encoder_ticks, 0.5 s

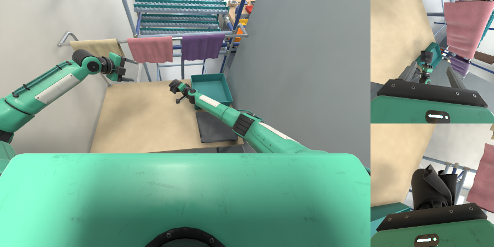R joints 45 6 -68 49 137 5 157, 798 62 222, 78 55 -31, 0 49 87, 4. L joints 53 61 -57 106 73 -46 -87, 667 276 453, 58 -47 -67, 54 -39 74, 80. Torso joints 929. Base. Head 0 62. Camera 121 2 900, 47 0 -88, 0 -100 0
2565,2115,1279,2605,3607,2109,3835,4,2651,2740,1402,3254,2880,1520,1053,80,929,0,0,2048,2047,2754

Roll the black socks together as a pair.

2568,2116,1273,2606,3678,2110,3884,0,2651,2740,1402,3255,2880,1520,1053,80,929,0,0,2048,2047,2753
